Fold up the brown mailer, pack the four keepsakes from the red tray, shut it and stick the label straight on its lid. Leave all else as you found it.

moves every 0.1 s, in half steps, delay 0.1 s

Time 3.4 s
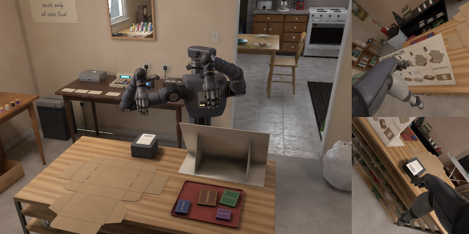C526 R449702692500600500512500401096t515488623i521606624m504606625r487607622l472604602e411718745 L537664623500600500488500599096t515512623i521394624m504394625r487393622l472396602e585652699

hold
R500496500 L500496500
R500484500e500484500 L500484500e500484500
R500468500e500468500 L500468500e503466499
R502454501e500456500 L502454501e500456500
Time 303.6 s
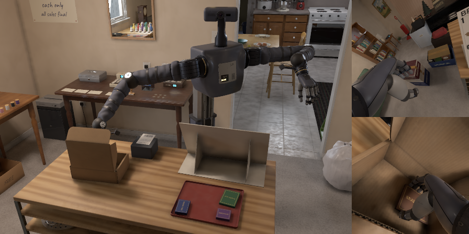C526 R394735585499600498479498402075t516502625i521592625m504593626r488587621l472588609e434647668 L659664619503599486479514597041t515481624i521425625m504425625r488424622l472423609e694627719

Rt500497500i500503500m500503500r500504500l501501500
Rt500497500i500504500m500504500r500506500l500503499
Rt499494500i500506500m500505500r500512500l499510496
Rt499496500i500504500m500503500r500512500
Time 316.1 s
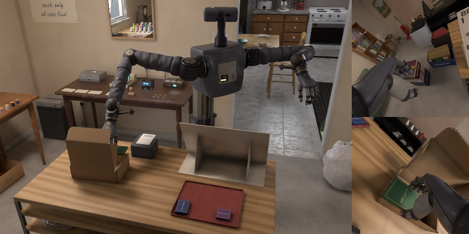C526 R413711594500600499481499402064t515508625i521587626m504587625r488586622l472584609e435617680 L659664619503599486479514597041t515481624i521425625m504425625r488424622l472423609e694627719

R426512484
R428514486
R429518484
R438528481
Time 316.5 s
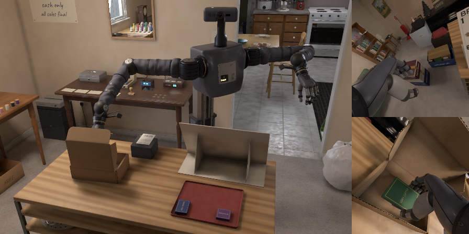C526 R397715591500600499479499402064t515508624i521587626m504586625r488586622l472584609e434630678 L659664619503599486479514597041t515481624i521425625m504425625r488424622l472423609e694627719

R451540479
R469552484
R484558492
R493552500
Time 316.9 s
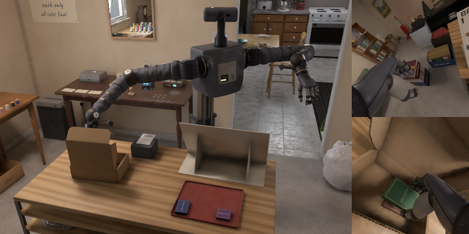C526 R388724587500600499479499402064t515508624i521587626m504586625r488586622l472584609e433643671 L659664619503599486479514597041t515481624i521425625m504425625r488424622l472423609e694627719

R496538502
R496526502
R497518501500502500500
R500510500
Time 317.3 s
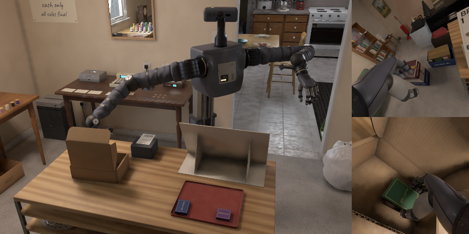C526 R386732587500600499479499402064t515508624i521587626m504586625r488586622l472584609e435651668 L659664619503599486479514597041t515481624i521425625m504425625r488424622l472423609e694627719

hold
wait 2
Rt500518499i500490500m500495500r500497500
R500500500t501500500i500499500m500499500r500499500
Rt500499500i500502500m500501500r500502500l500502500
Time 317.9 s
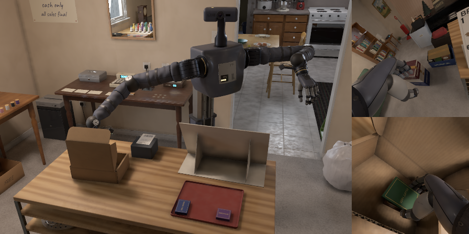C526 R387733587500600499478499402064t515507624i521587626m504587625r488586622l472584609e435652667 L659664619503599486479514597041t515481624i521425625m504425625r488424622l472423609e694627719

Rt500498500i500503500m500503500r500503500l500503500
Rt500498500i500504500m500504500r500505500
Rt500492500i500507500m500508500r500508500l500508498
Rt500486499i500512500m500514500r500514500l500514495
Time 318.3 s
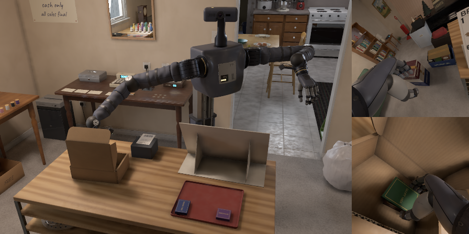C526 R387733587500600499478499402071t515504624i521590626m504590625r488589622l472587609e435652667 L659664619503599486479514597041t515481624i521425625m504425625r488424622l472423609e694627719

Rt500489499i500508500m500510500
Rt500495500i500504500l500506497
hold
R500496500
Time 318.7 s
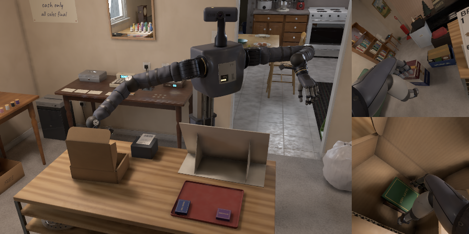C526 R387733587500600499478499402095t515491624i521601626m503602626r487602622l473599605e435652667 L659664619503599486479514597041t515481624i521425625m504425625r488424622l472423609e694627719

R500490500
R503482499
R506472499
R506466499
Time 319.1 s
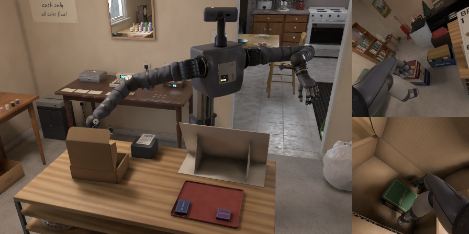C526 R387731587500600499478499402096t515491624i521602625m503602626r487603622l473600605e434650668 L659664619503599486479514597041t515481624i521425625m504425625r488424622l472423609e694627719

R508464498
R511458505
R516444516
R532444524e499436540
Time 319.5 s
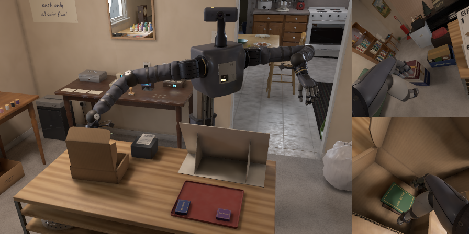C526 R389723587500600499478499402096t515491624i521602625m503602626r488603622l473600605e433643671 L659664619503599486479514597041t515481624i521425625m504425625r488424622l472423609e694627719

R554460527
R570476525
R575482521
R576486519501498498500
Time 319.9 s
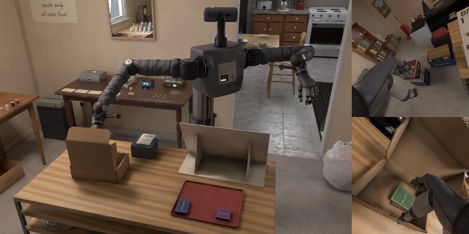C526 R399714592499600499478499402096t515491624i521602625m503602626r488603622l473600605e434630679 L659664619503599486479514597041t515481624i521425625m504425625r488424622l472423609e694628719

R577488518501496498500
R582488514500490500500
R590486512500482500500
R596486504501476498500
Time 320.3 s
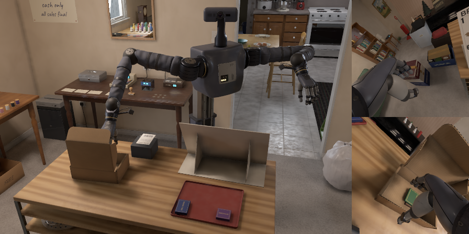C526 R415711596499600499482499402096t515491624i521602625m503602626r488603622l473600605e436614681 L659664619503599486479514597041t515481624i521425625m504425625r488424622l472423609e694628719

R596488497501472498500
R593490480500470500500e501476474
R590490462500470500500e497474447
R587490442499470497500e493486435
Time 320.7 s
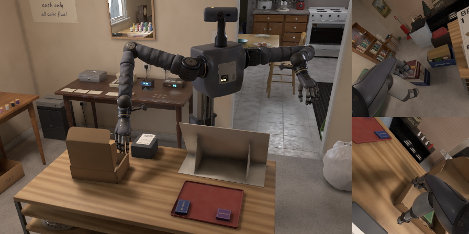C526 R436708595499600499501499400096t515491624i521602625m503602626r488603622l473600605e437606677 L659664619503599486479514597041t515481624i521425625m504425625r488424622l472423609e694628719

R579490432499472497500e489506440
R574490429500472500500e488520446
R572488428500472500500e489526440
R575488427500474500500e492528437
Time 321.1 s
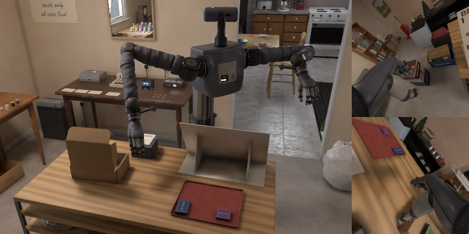C526 R453706581500600499523499403096t515491624i521602625m503602626r488603622l473600605e435606664 L659664619503599486479514597041t515481624i521425625m504425625r488424622l472423609e694627719

R576488426500474500500e494532433
R579492425498476499500
R576496426498480499500
R570504424
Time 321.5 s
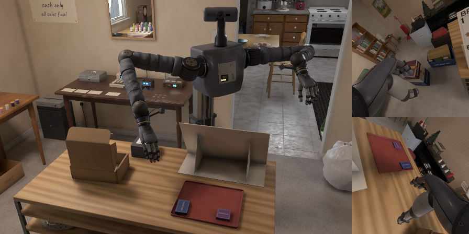C526 R469704565500600499541499409096t515491624i521602625m503602626r488603622l473600605e434612650 L659664619503599486479514597041t515481624i521425625m504425625r488424622l472423609e694627719

R562510418500502500500
R557520418500514500500
R553526420500526500500
R547532426499534502500
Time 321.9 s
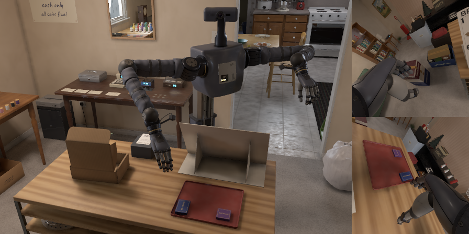C526 R483706548500600500541500409096t515491624i521602625m504602626r488603622l473600605e437621631 L659664619503599486479514597041t515481624i521425625m504425625r488424622l472423609e694627719

R541532431497536501500
R536530435497538501500
R534526438497538501500
R535526437497538501500
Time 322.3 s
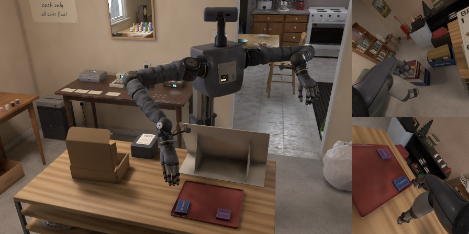C526 R492713533500600500517500401096t515491624i521602625m504602626r488603622l473600605e444631616 L659664619503599486479514597041t515481624i521425625m504425625r488424622l472423609e694627719

R534528434500538500500
R534532434500538500500
R533534436499536502500e567540439
R525526452499528502500
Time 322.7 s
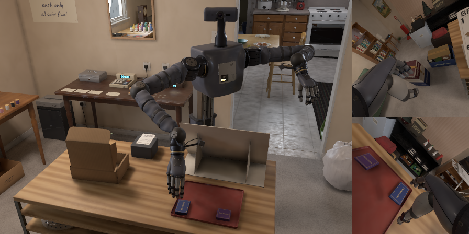C526 R500719519501600500489500401096t515491624i521602625m504602626r488603622l473600605e455641603 L659664619503599486479514597041t515481624i521425625m504425625r488424622l472423609e694627719

R511512476499514502500
R501502496
hold
hold
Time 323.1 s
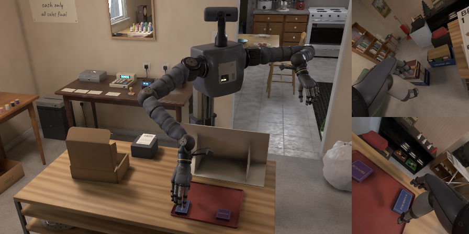C526 R503723513500600500476500403096t515491624i521602625m504602626r488603622l473600605e462645597 L659664619503599486479514597041t515481624i521425625m504425625r488424622l472423609e694627719

hold
hold
R499502497
hold
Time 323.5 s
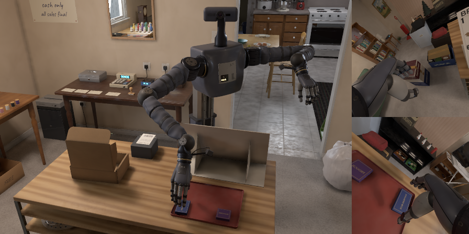C526 R503722513500600500476500403096t515491624i521602625m504602626r488603622l473600605e462645597 L659664619503599486479514597041t515481624i521425625m504425625r488424622l472423609e694627719

hold
hold
hold
R499530502
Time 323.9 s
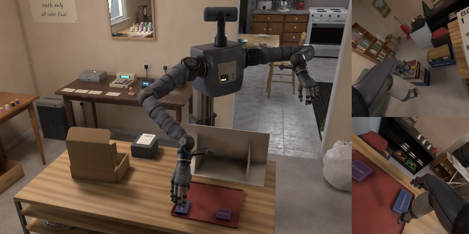C526 R503723513500600500476500403096t515491624i521602625m504602626r488603622l473600605e462645597 L659664619503599486479514597041t515481624i521425625m504425625r488424622l472423609e694627719

R496558502
R499558502
R500538500
R502522504
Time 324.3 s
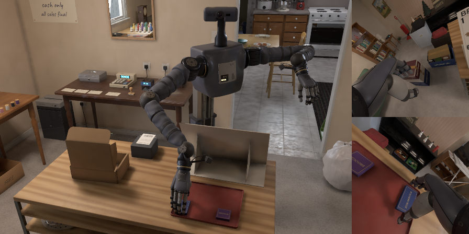C526 R502732513500600500476500403096t515491624i521602625m504602626r488603622l473600605e465648596 L659664619503599486479514597041t515481624i521425625m504425625r488424622l472423609e694627719

R502512508
R502510511m501500500
R502512508
R501506503
